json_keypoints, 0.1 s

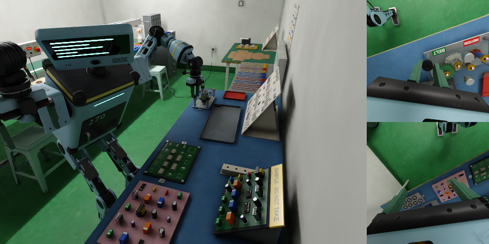R 378 -395 345, 0 0 -100, 0 100 0, 110. L 290 551 91, 0 -1 -100, 26 97 -1, 28. Base. Camera 1027 -575 682, -51 69 -51, 81 59 -2
{"right": {"points": [378.3, -395.1, 464.6, 378.5, -460.2, 344.7, 378.5, -330.2, 344.6]}, "left": {"points": [290.6, 552.3, 211.0, 296.3, 574.7, 90.8, 283.8, 528.3, 91.2]}, "base": [0.0, 0.0, 0.000]}

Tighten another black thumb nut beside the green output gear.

{"right": {"points": [378.4, -395.0, 464.6, 378.6, -460.1, 344.6, 378.6, -330.1, 344.6]}, "left": {"points": [290.7, 552.3, 211.0, 297.2, 569.9, 90.9, 282.9, 533.1, 91.2]}}
